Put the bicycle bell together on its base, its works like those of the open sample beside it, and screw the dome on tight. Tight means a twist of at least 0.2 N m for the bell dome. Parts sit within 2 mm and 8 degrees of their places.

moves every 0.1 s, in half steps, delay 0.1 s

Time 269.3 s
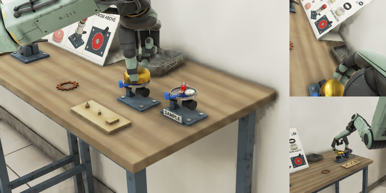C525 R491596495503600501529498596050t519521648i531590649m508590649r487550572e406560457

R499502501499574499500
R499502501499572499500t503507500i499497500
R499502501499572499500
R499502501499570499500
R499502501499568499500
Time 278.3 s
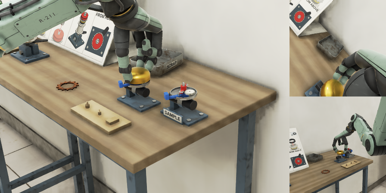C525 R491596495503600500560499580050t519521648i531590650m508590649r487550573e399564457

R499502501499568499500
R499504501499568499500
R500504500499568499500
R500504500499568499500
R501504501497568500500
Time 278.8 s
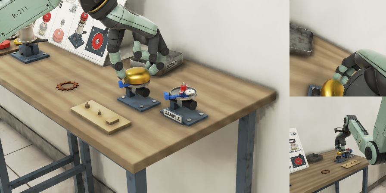C525 R491596496502600498597498526050t519522648i531590650m508591649r487550573e387569461

R501504501499568501500
R500504500499568501500
R500504500497570500500t503507500i499497500m500498500r500500499
R500504500497572500500
R500504500499576501500
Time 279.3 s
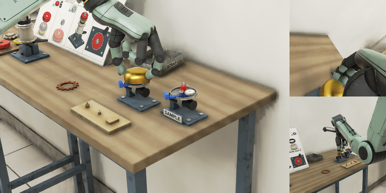C525 R492596497501600498592498460049t520522649i531590650m508591649r487550572e387568467

R501504501499576501500
R501504501497574503500t501506499
R500504500497568503500
R500504500497560503500r500501499
R500504500499552501500
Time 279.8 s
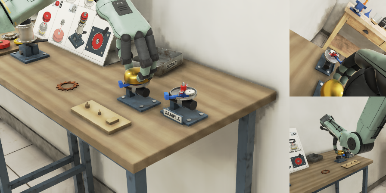C525 R493596497499600498546499411049t520522649i530590650m508591649r487550572e399560478

R500504500499542501500
R499504499500532503500
R499504499500526503500
R499502499500516503500
hold
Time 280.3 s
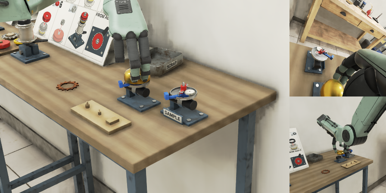C525 R493596496498600498513499401049t520522649i530590650m508591650r487551571e408553483

hold
Rt500504500i500498500
R500504500499500501500t500501500i500499500m500499500
Rt500499500i500501500m500501500
hold
Rt500499500i500501500m500502500
Rt500499500i500502500m500502500
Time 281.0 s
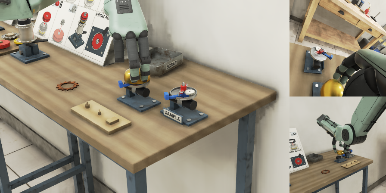C525 R493596496498600498512498401052t520520649i531591650m508592650r487551571e409552484

R499502499t500496500i500505500m500504500
Rt500493500i500508500m500506500r500499503
Rt500492500r500498506
Rt499497500i500503500r500499506
Rr500499505
Ri500499500
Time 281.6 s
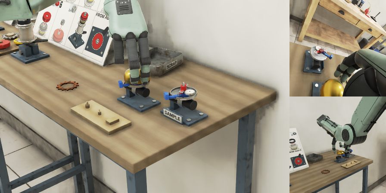C525 R493596496497600498513498401067t520513649i531599650m508598650r487549576e409552484

R500500500500496500500
R500498500500488500500r500500501
R500496500500478500500
R500498500500468500500
R500500500500458500500
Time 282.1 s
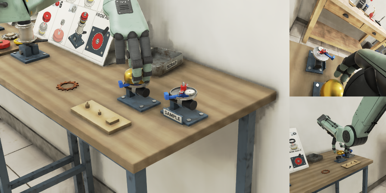C525 R493596496497600498522498402066t519513649i531598650m508598650r487548580e407554483

R499500501500446500500
R497502500500438500500
R499502499501430499500
R500500500501422499500
R500500500501422499500
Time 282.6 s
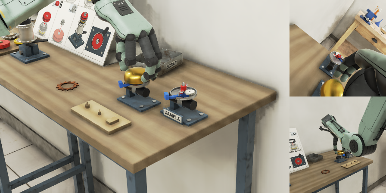C525 R492596497498600497569499428066t519513649i531598650m508598650r487548580e395563475

R500500500501424499500
R500500500501428499500
R500500500501430499500
R499502499501432499500
R500500497503434500500
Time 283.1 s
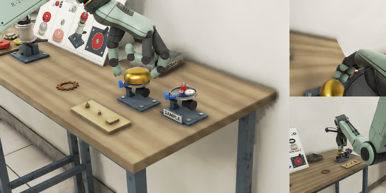C525 R491596497501600496600498493066t519513649i531598650m508598650r487548580e386569465

R500500500501434501500
R501500501501434501500
R500502500503434500500
R501500499503432500500
R500500500501430501500
